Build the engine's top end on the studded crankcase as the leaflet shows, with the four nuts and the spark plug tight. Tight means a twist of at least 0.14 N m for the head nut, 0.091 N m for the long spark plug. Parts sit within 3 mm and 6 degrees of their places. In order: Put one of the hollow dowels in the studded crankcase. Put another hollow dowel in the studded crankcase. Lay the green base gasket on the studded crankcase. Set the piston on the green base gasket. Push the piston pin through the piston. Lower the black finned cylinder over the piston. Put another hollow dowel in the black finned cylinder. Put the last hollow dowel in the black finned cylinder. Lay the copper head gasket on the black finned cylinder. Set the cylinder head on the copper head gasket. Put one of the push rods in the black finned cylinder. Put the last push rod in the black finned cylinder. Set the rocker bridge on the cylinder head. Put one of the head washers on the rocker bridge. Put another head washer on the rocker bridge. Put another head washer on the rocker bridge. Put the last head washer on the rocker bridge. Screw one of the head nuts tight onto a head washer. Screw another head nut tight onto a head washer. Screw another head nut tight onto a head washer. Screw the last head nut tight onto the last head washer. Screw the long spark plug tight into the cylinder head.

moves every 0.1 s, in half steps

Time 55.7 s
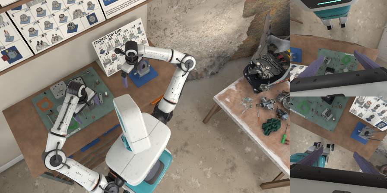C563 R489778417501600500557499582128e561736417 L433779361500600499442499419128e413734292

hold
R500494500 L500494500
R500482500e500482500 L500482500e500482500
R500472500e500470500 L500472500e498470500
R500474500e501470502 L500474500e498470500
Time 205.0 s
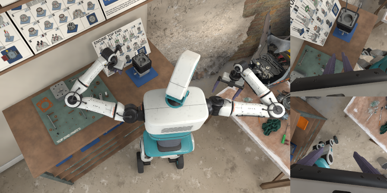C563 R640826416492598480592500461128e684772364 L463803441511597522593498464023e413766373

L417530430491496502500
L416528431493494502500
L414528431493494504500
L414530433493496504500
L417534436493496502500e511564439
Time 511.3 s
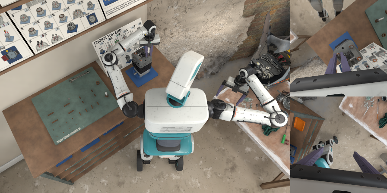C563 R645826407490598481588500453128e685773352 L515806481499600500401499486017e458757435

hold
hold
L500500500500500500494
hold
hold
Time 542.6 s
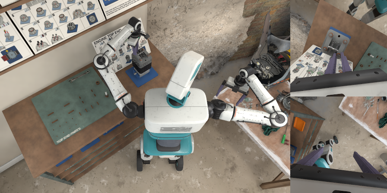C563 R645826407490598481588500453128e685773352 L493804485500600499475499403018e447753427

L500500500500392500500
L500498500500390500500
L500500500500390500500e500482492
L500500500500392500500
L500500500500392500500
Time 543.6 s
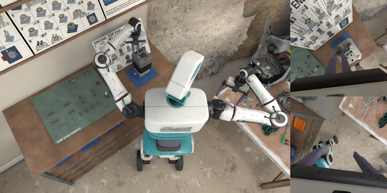C563 R645826407490598481588500453128e685772352 L492805484501600501597499523018e448746424

L500500500500390500500
L500498500500390500500
L500498500500392500500e508480492
L500500500500392500500
L500500500500390500500
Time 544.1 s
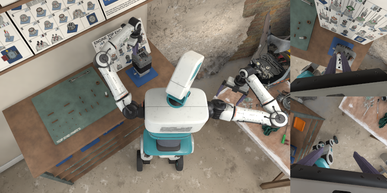C563 R645826407490598481588500453128e685773352 L492804484500600501530499595018e450742422

L500500500500396500500
L500500500500420500500
L500500500500448500500
L500500500500476500500
hold
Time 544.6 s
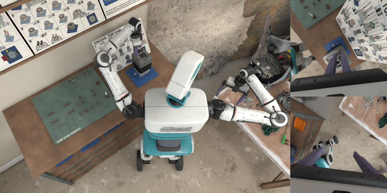C563 R645826407490598481588500453128e685773352 L493804484499600501478499597018e451739421

L500500500500500500500
L500500500500500500482
hold
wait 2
L501500496498502500500
L499500496498516500500
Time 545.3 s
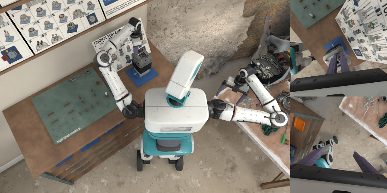C563 R645826407490598481588500453128e685773352 L492804484500600502478498597012e451739421

L499500496500538500500
L499500496500568500500
L499500496498594500500e497510505
L499500496498608501500
L499500496500612502500
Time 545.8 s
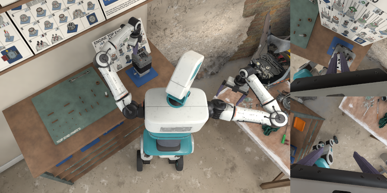C563 R645826407490598481588500453128e685773352 L492804484500600502544498590012e450742422

L499500498500612500500
L499500498500610500500
L499500498500610500500
L500500498500610500500e497512505
L500500498500610500500
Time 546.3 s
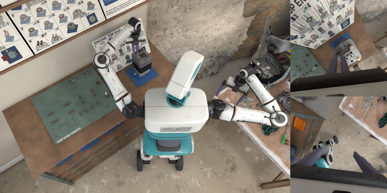C563 R645826407490598481588500453128e685773352 L492805485501600501600499509012e448746424

L500500498500610500500
L500500498500610500500
L500500498500610500500
L500500498500610500500e499508504
L500500498500608500500
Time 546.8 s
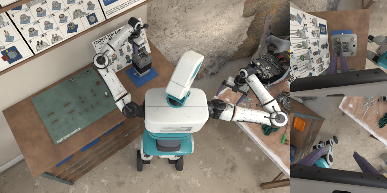C563 R645826407490598481588500453128e685773352 L492805485501600500558499419012e447750425

L500500498500608500500
L500500498500610500500
L502500499500610500500
L502500499500610502500e503506505
L503500497500610500500
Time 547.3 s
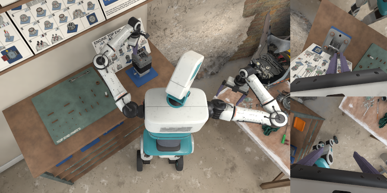C563 R645826407490598481588500453128e685773352 L492805485500600499460499408012e447753427

L503500497500608500500
L503500497500608500500
L503500497500610500500
L501500496500610500500e500504502
L501500494500604500500
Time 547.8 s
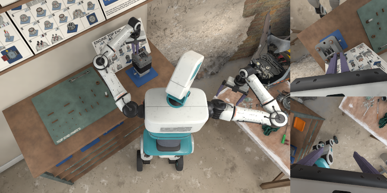C563 R645826407490598481588500453128e685773352 L493805485499600500401500486012e446756428

L501500494500580502500
L501500496498552501515
L501500496498526500506
L501500496498508500500
hold
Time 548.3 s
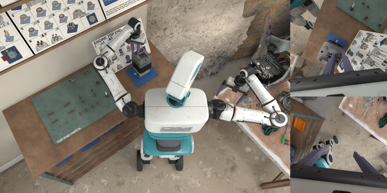C563 R645826407490598481588500453128e685773352 L493805484499600500404499530027e446757428

hold
hold
hold
hold
L500500500500484500500
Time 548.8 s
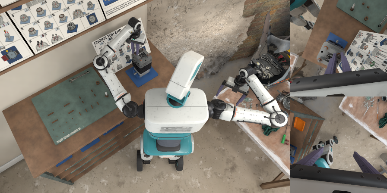C563 R645826407490598481588500453128e685773352 L493805484499600500404499528018e446757428

L500500500500462500500
L500500500500432500500
L500500500500406500500
L500500500500394500500e500486494
L500500500500390500500
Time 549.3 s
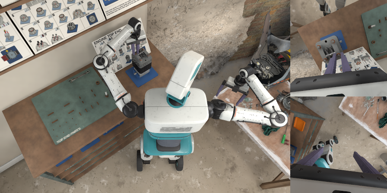C563 R645826407490598481588500453128e685773352 L493805485499600499412499453018e446755428

L500498500500390500500
L500500500500392500500
L500500500500392498500
L500500500500390498500e500486494
L500500500500390500500
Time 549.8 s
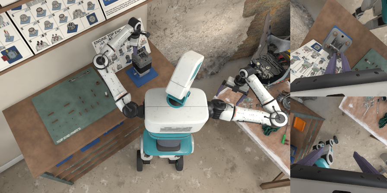C563 R645826407490598481588500453128e685773352 L492805485500600499495499400018e447753426

L500500502500390500500
L500500502500392498500
L500500500500392498500e500486492
L499500498500390500500
L500498498500390500500
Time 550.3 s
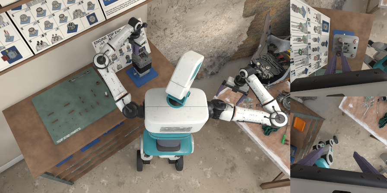C563 R645826407490598481588500453128e685773352 L492805485501600500583499445018e447749425

L500500500500392500500
L500500500500392500500
L500500500500390500500e506482493
L500500500500390500500
L502498500500392498500
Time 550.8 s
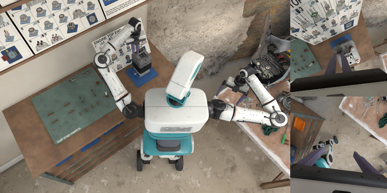C563 R645826407490598481588500453128e685773352 L492805484501600501590499543018e448746424

L500500500500392500500
L498500500500390500500e508480492
L500500500500390500500
L500500500500392500500
L500500500500396500500
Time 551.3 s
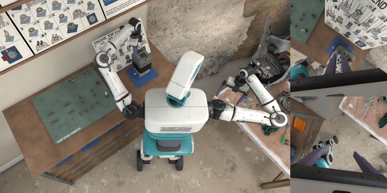C563 R645826407490598481588500453128e685773352 L492805484500600501511499599018e450741422

L500500500500420500500
L502500499500450500500
L500500500500476500500
L500500500500492500500
hold
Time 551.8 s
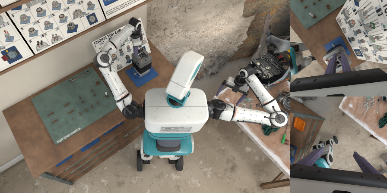C563 R645826407490598481588500453128e685773352 L493805484499600501477498597018e451739421

L500500500500500500482
hold
hold
hold
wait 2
L501500496498504500500
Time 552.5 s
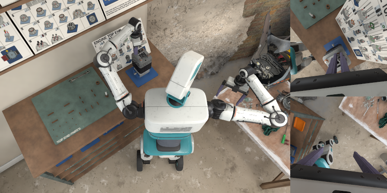C563 R645826407490598481588500453128e685773352 L492805484499600502477498597012e451740421

L501500496498518500500
L501500496500536500500
L501500496500568500500e495506503
L501500496498596500500
L500500498498608500500
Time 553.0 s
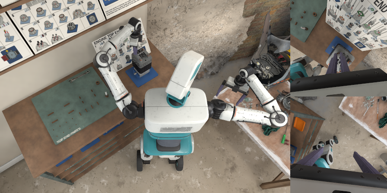C563 R645826407490598481588500453128e685773352 L492805484500600502525498597012e450741422

L500500498500610500500
L500500498500610500500
L500500498500610500500e495512505
L500500498500610500500
L500500498500608500500
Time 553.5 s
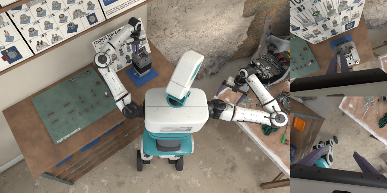C563 R645826407490598481588500453128e685772352 L492805485501600501596499528012e448746424

L500500498500608500500
L500500498500610500500
L500500498500610500500e499508504
L500500498500608500500
L500500498500608500500
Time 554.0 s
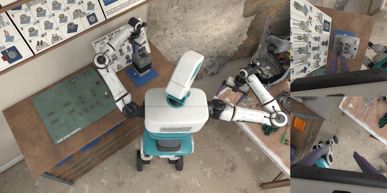C563 R645826407490598481588500453128e685773352 L492805485501600500574499433012e447749425

L502500499500610500500
L503500497500610500500
L503500497500610500500
L503500497498610501500e503506505
L503500497498608501500
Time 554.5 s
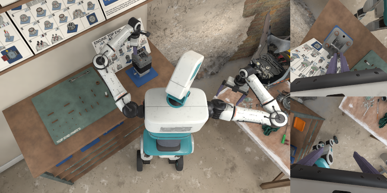C563 R645826407490598481588500453128e685773352 L492805485500600500480500402012e447753427

L503500497500608500500
L503500497498610500500
L503500497498610500500
L503500497498610500500e500506502
L501500496500610500500
